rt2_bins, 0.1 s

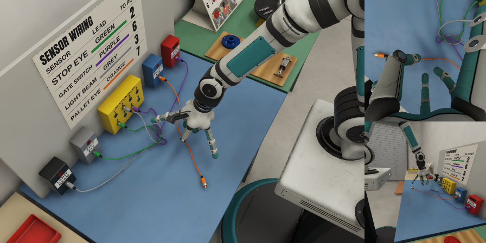R 478 134 107, 24 14 -96, 10 -99 -12, 41, tips 0 -29 147, 113 -37 129, 17 24 147, -17 23 147, -113 -37 129. Base. Camera 207 618 958, 30 -49 -82, -86 -51 -1

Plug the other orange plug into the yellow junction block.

0 122 133 127 128 135 138 189 128 128 128 128 128 128 128 128 128 128 128 128 128 128 128 128 128 128
